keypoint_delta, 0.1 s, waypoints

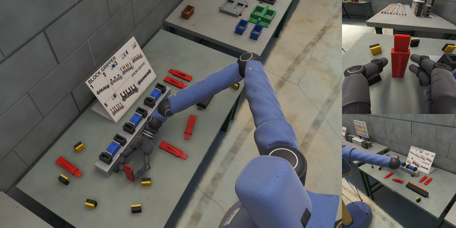R -191 1290 572, -44 45 -78, -87 -1 49, 56, tips 0 -41 177, 15 38 178, -15 38 178. Base. Camera 1379, 0 82 57, 100 0 0

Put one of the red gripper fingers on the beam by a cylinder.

R489469486525547525514546524t500500500i500500500m500500500 B500500500
